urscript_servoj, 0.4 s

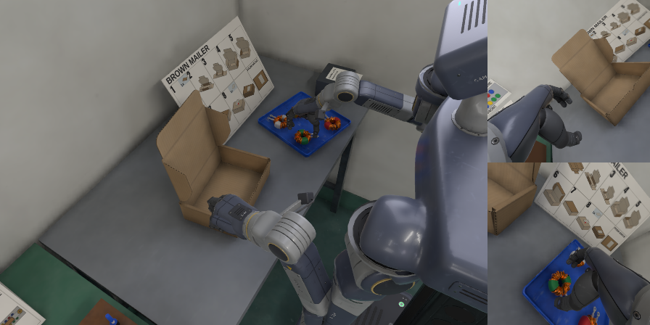R joints 87 44 -89 119 32 -77 24, 434 -289 53, 0 0 -100, 100 -5 0, 72, tips 15 3 125, 23 90 125, 7 90 125, -10 40 66, -22 39 60. L joints 34 17 -19 143 27 -102 -5, 397 198 198, 34 -7 -94, -92 20 -34, 60, tips 15 -9 124, 24 -84 125, 6 -85 125, -10 -41 66, -21 -39 60. Torso joints 559. Base. Camera 100 550 922, 38 -54 -75, -86 -51 -6
servoj([1.5267, 0.7623, -1.5569, 2.0689, 0.5600, -1.3407, 0.4240]) # right
rq_move(64) # right
set_thumb([0.015, 0.003, 0.125]) # right
set_index([0.023, 0.090, 0.125]) # right
set_middle([0.007, 0.090, 0.125]) # right
set_ring([-0.010, 0.040, 0.066]) # right
set_little([-0.022, 0.039, 0.060]) # right
servoj([0.5900, 0.2999, -0.3324, 2.5031, 0.4697, -1.7864, -0.0873]) # left
rq_move(95) # left
set_thumb([0.015, -0.009, 0.124]) # left
set_index([0.024, -0.084, 0.125]) # left
set_middle([0.006, -0.085, 0.125]) # left
set_ring([-0.010, -0.041, 0.066]) # left
set_little([-0.021, -0.039, 0.060]) # left
set_torso([0.559])
set_base([0.000, 0.000, 0.0000])

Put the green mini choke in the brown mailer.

servoj([1.5930, 0.7068, -1.6527, 2.0270, 0.4958, -1.2593, 0.3935]) # right
set_index([0.023, 0.091, 0.125]) # right
set_little([-0.021, 0.039, 0.060]) # right
rq_move(96) # left
set_base([0.000, 0.000, -0.0003])
